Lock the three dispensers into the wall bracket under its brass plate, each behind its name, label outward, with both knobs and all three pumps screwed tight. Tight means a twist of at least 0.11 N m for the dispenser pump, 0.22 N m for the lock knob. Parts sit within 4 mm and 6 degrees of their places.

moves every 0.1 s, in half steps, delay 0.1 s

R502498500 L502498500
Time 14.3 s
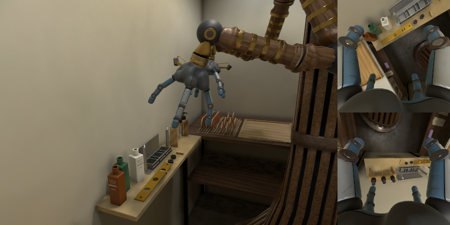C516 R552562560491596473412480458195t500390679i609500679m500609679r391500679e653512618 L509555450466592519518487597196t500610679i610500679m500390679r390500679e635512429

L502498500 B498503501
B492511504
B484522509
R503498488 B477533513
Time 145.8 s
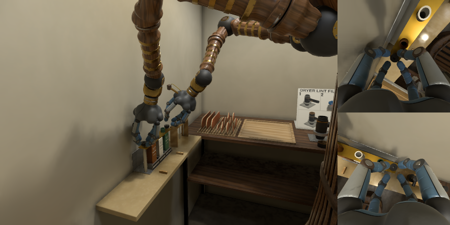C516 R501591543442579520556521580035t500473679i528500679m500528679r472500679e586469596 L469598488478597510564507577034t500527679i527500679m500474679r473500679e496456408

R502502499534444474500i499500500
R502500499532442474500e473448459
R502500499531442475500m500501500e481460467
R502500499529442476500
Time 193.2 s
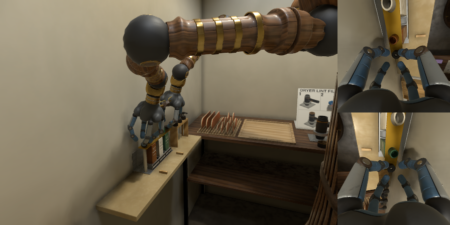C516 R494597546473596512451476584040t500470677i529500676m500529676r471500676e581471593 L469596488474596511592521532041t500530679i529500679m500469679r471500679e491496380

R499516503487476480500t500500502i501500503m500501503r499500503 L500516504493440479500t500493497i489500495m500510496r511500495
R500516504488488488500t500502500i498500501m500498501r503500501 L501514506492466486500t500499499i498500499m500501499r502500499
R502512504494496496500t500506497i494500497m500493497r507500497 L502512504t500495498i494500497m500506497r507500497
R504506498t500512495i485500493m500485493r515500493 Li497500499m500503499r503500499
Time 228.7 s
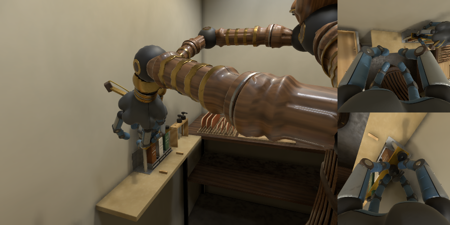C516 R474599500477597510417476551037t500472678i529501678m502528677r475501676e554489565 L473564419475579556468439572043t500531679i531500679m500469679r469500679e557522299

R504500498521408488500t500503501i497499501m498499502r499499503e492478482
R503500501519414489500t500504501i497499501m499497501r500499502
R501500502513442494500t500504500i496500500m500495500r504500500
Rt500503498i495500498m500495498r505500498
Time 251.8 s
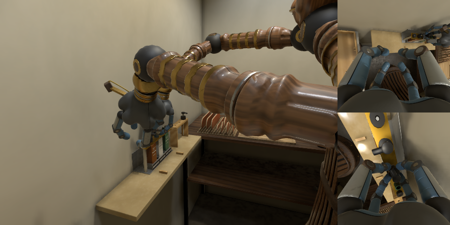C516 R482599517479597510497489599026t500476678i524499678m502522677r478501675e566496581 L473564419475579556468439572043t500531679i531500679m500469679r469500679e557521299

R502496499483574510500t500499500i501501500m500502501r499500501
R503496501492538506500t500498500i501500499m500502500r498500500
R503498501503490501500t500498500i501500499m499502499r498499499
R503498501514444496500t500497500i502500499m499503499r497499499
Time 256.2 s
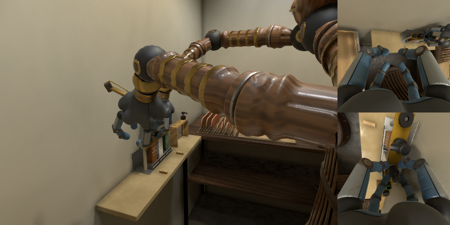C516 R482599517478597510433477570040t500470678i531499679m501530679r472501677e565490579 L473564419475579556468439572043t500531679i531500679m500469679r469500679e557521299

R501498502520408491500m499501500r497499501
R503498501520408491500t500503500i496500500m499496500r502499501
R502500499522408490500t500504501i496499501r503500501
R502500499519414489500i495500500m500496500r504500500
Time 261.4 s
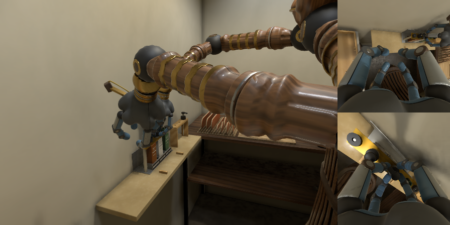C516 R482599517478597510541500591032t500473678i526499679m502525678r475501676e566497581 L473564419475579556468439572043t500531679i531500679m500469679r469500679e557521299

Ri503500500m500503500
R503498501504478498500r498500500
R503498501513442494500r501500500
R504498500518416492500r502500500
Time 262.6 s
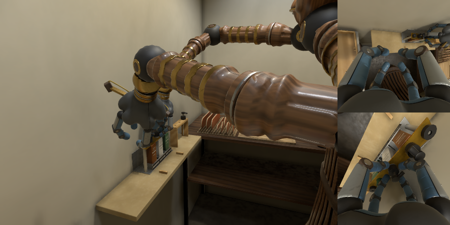C516 R482599517477597510408475531040t500470678i529501678m500529678r470500678e563484577 L473564419475579556468439572043t500531679i531500679m500469679r469500679e557521299

R502500499522408490500i496499501
R503500501516432493500t500504500i495500500m500495500r505500500
R503500501506468495500t500502499i498500499m500498499r503500499
R503500503496514500500t500506497i492500496m500492496r508500496
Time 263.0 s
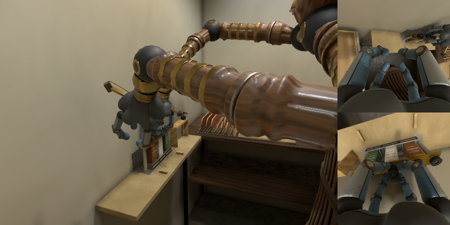C516 R482600517478597510404480481031t500474679i525500679m500525679r474500679e562480575 L473564419475579556468439572043t500531679i531500679m500469679r469500679e557521299

R503498503487560506500t500510495i486500493m500486493r514500493
R503498503482586508500t500511495i486500493m500485493r515500493
R503498501478592510500t500511495i485500493m499485493r515500493
R502496499479592512500t500512494i483501491m499483491r516499492
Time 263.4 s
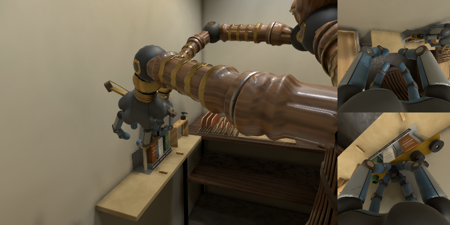C516 R482600517479597510407477529027t500476678i523500678m501523678r478501677e562482575 L473564419475579556468439572043t500531679i531500679m500469679r469500679e557521299

R502496499479592512500i482501490r515499492
R502498499479592512500r514499493
R502496499479592512500m498483491
R502496499479592512500
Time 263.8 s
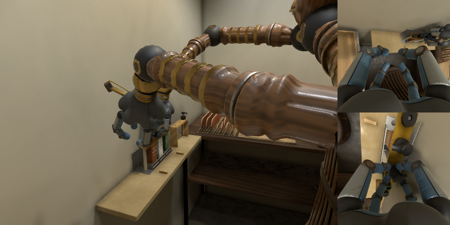C516 R482600517479597510459482589027t500476678i524499679m502523678r479501676e564487578 L473564419475579556468439572043t500531679i531500679m500469679r469500679e557521299

R502496499479592512500t500509496i485501492m498487494r509498496
R500496500479592512500t500503498i495501497m499496498r503499499
R500496500479590512500t500499500i500500499m500501501r499500501
R502496499484564509500i501500499m500502500r499500500
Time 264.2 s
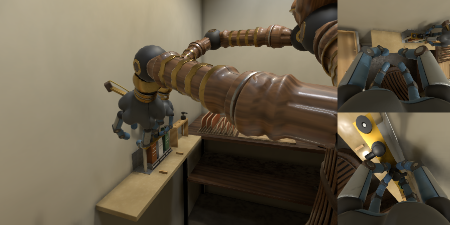C516 R482600517479597510520494598027t500475678i525499679m502522678r479501676e564491579 L473564419475579556468439572043t500531679i531500679m500469679r469500679e557521299

R502496499492528506500t500498500i501500500m499502500r498500500
R502498499504480500500t500498500i501500500m499503500r498499500
R503498501515436495500t500496500i503500500m499504500r497499500
R503496501519412494500t500498500r497499500
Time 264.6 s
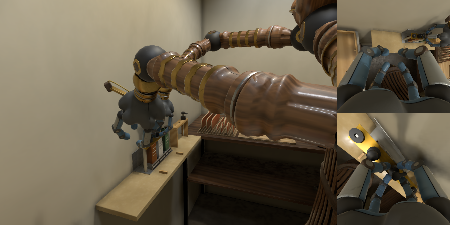C516 R482599517478597510518494598034t500472678i527499679m502526678r475501677e565491579 L473564419475579556468439572043t500531679i531500679m500469679r469500679e557521299

R503496501520408491500
R503498501522408490500r499500500
R503498501520408491500i501500500
R503498503520408491500
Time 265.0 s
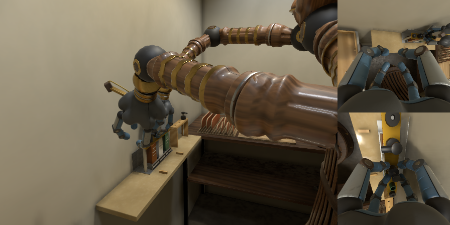C516 R482599517478597510449480584037t500471678i529499679m501528678r473501677e563486578 L473564419475579556468439572043t500531679i531500679m500469679r469500679e557521299

R503498503520408491500
R503498501522410490500t500499500m500501500
R502498499522410490500t500502501i497501500m499498501r499499502
R504500498520408491500t500504501i496500501m499497501r501499502e490476483
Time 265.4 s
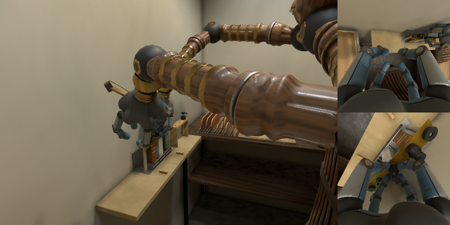C516 R482599517478597510407476527037t500471678i529500679m501528678r473501677e562481576 L473564419475579556468439572043t500531679i531500679m500469679r469500679e557521299

R503502501520410491500
R503500503515438493500t500504500i495500500m499495500r504500501
R503500501t500503499i496500498m500497499r503500499
R503500501495526502500t500507496i490500495m500490495r510500495
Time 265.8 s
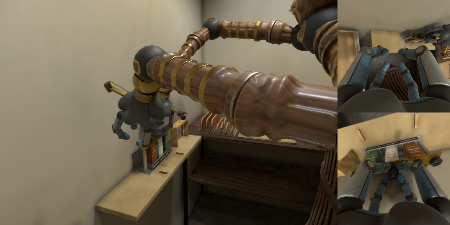C516 R482600517478597510404480481030t500475679i524500679m500525680r474500679e561477574 L473564419475579556468439572043t500531679i531500679m500469679r469500679e557521299

R503500501485568507500t500510494i487500492m500486492r513500492
R503498501480588509500t500509495i488500494r512500494
R503496501478592510500t500511495i485500492m499484491r514500493
R503496501478592510500t500512494i484500491m499482490r515500492
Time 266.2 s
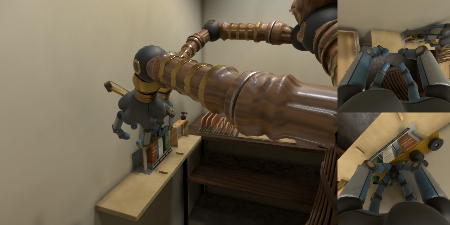C516 R482600517478597510412476541028t500477678i523500678m501524678r477500677e562481575 L473564419475579556468439572043t500531679i531500679m500469679r469500679e557521299

R503498501479592512500i483501491
R502496499479592512500
R502496499479592512500m497483491r513499494
R502496499479592512500
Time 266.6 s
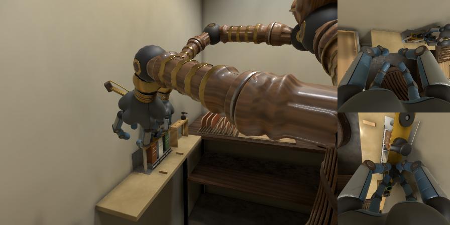C516 R482600517479597510463482591027t500477678i523499679m502523678r478501676e563485577 L473564419475579556468439572043t500531679i531500679m500469679r469500679e557521299

R502496499479592512500i481502489r511499495
R502498499479590512500
R502498499479586512500t500510495i484501491m498487493r509499496
R500496500486558508500t500504498i494500497m499495498r504500499
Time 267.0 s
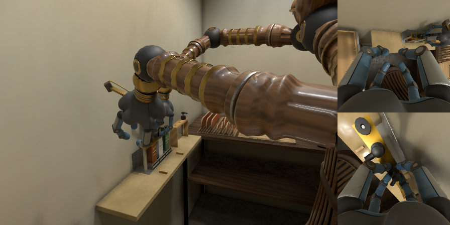C516 R482600517479597510530497595026t500477678i524500679m501523677r478500676e564490579 L473564419475579556468439572043t500531679i531500679m500469679r469500679e557521299

R501494502494524505500t500499500i501500500m500501500r500501500
Rt500499500i501500500m500502501r499500501
Rt500498500i501500500m500502500r499500500
R504498500501500502500t500498500i502500500m500502500r498500500
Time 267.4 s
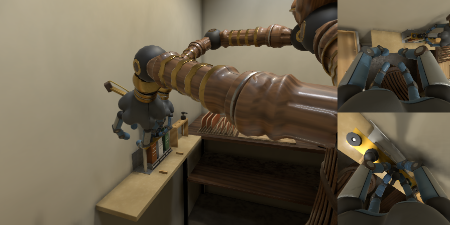C516 R482599517479597510540500591031t500475679i526499680m502525678r476501677e565490579 L473564419475579556468439572043t500531679i531500679m500469679r469500679e557521299

Rt500496499i504500499m500504499r496500499
Rt500497500m500503500
hold
R503498501502494499500t500499500r500500501
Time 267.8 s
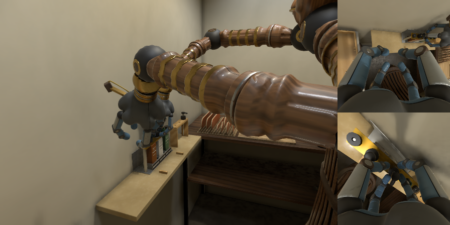C516 R482599517478597510541500591037t500471678i529499679m502528678r472501676e565490579 L473564419475579556468439572043t500531679i531500679m500469679r469500679e557521299

R503498501509460496500r502500501
R503498501516424493500
R503498501520410491500i502500501
R503498501520408491500t500499500i502500500m499501500r499500500
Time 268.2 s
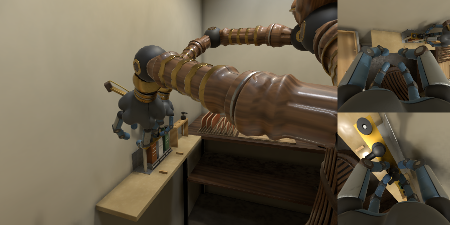C516 R482599517478597510494488599038t500471678i530499679m502528678r474501677e564487578 L473564419475579556468439572043t500531679i531500679m500469679r469500679e557521299

R503498501520408491500t500503501i495501500m498497501r500499502
R503500501520408491500
R503500501518420492500t500504501
R503500501511452495500t500505500i495500500m500496500r504500501
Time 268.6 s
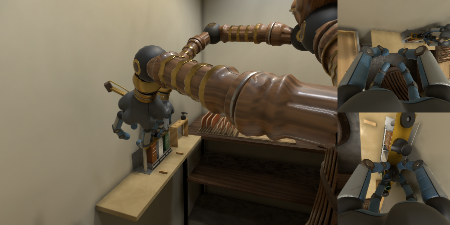C516 R482600517478597510438478575034t500473679i526500679m500527679r473500679e563483577 L473564419475579556468439572043t500531679i531500679m500469679r469500679e557521299

R503500501502494499500t500503498i496500498m500496498r504500498
R503498501489544505500t500508496i489500495m500488495r511500495
R503498501482580508500t500511494i484500491m500482491r517500491
R503498503480592509500t500512494i483501491m499482491r517499491
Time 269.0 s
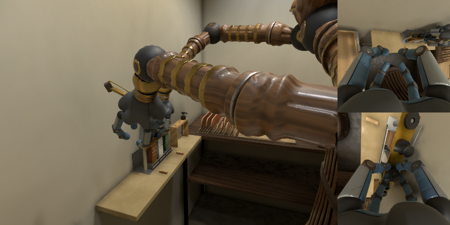C516 R482600517478597510453481586027t500476678i523498678m502523678r476501678e563484577 L473564419475579556468439572043t500531679i531500679m500469679r469500679e557521299

R503498501478594510500m497483491
R502496499479594512500i482504490m495484491r515497492
R502496499479592512500t500511495i484505492m494486493r513495494
R502496499483576510500t500512494i483508491m492484492r515491492
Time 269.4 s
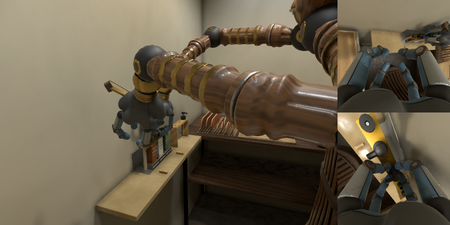C516 R482600517478597510522495597024t500478678i521494677m506522677r477508677e564489579 L473564419475579556468439572043t500531679i531500679m500469679r469500679e557521299

R503498501489542505500i485511492m489485492r516485492
R504498500496516502500t500510494i486514492m486485492r516481491
Ri487516492m484486492
hold
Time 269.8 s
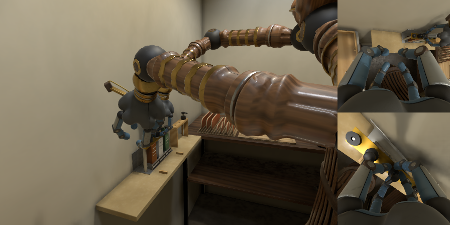C516 R482600517479597510540499592024t500477678i520494677m508521677r476510677e564490579 L473564419475579556468439572043t500531679i531500679m500469679r469500679e557521299

Rt501512494i487512492m484487493r517481491
hold
R503498501500500500500
R503498501t501513493i488503493m489488493
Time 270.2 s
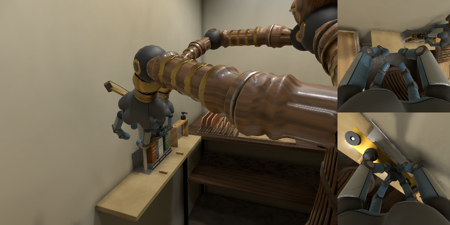C516 R482600518479597510540499592026t500475679i519507676m499520677r476507677e564490579 L473564419475579556468439572043t500531679i531500679m500469679r469500679e557521299

Ri489499495m492489494
hold
R504498498499502503500t500509495i493499496m496493496r512492494
R503498497501502506500t500502499i498500499m500498499r503498499
R504496494502502510500t500499500i500501499m501501500r499500500
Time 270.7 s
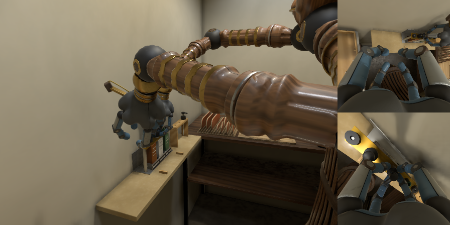C516 R482600518478597510540499592026t500474679i520506677m498520677r476507677e565490580 L473564419475579556468439572043t500531679i531500679m500469679r469500679e557521299

R505488496501502508500t500499500i501501499m500501500r498499500
R506476495502502505500t500498500i501500499m499502500r498498500
R509456496t500498500i502500500r498499500
R517442503t500494500i508498501m500507499r494498500
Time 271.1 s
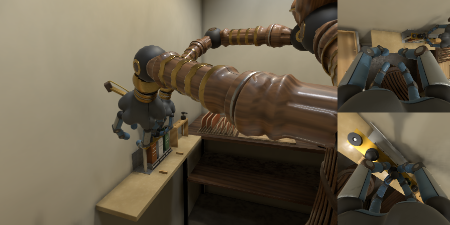C516 R482596516473596512541500591031t500472679i521507676m499524678r474507677e565486580 L473564419475579556468439572043t500531679i531500679m500469679r469500679e557521299

R534444522499498498500i509496502m501508501r494496501
R552452542499494498500i508495502r496493501
R568460564500490496500i505496501m501504501
R575466580501486493500
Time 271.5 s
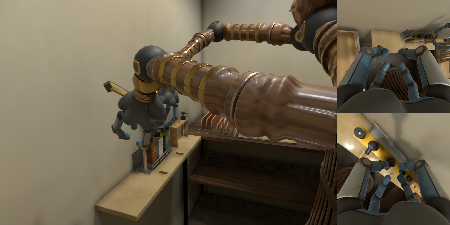C516 R491585522473596512538499593044t500467679i530502678m499531678r468502679e576477589 L473564419475579556468438572043t500531679i531500679m500469679r469500679e557521299

R572476593501476488500m501502501r500499500
R565486600503466483500i501499501r500499500
R556492606504458480500
R551498609502452479500
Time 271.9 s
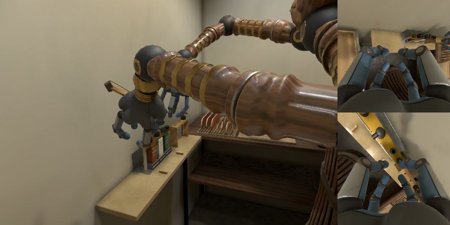C516 R505580543480598509517495598046t500467679i532500679m500533679r467501679e594470602 L473564419475579556468438572043t500531679i531500679m500469679r469500679e557521299

R546500613500448480500
R544504614500450480500
R539514612500460485500
R530524611497470488500
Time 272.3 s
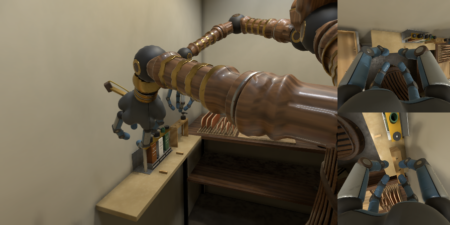C516 R515581567491600504479495598046t500467679i533500679m500533679r467500679e609471609 L473564419475579556468438572043t500531679i531500679m500469679r469500679e557521299

R520534607499480492500
R513540597500488496500
R509534575501492497500
R507524550
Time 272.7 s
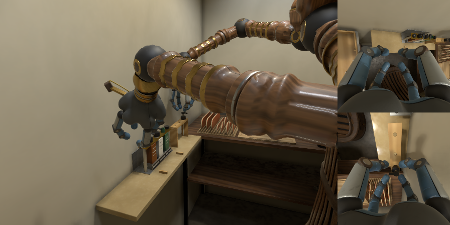C516 R519589589497600501465498594046t500467679i533500679m500533679r467500679e615478613 L473564419475579556468439572043t500531679i531500679m500469679r469500679e557521299

R504510524
hold
hold
hold
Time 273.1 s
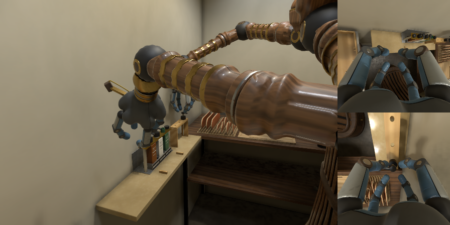C516 R520591593497600501464498593046t500467679i533500679m500533679r467500679e616479614 L473564419475579556468439572043t500531679i531500679m500469679r469500679e557521299

hold
R502518499
R504536498
R504542498
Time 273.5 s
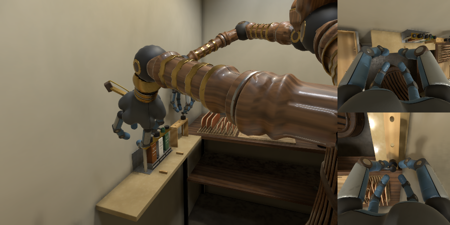C516 R520594593497600502464497593046t500467679i533500679m500533679r467500679e615481614 L473564419475579556468439572043t500531679i531500679m500469679r469500679e557521299

R504538500
R504530498
R504522498
R504512498
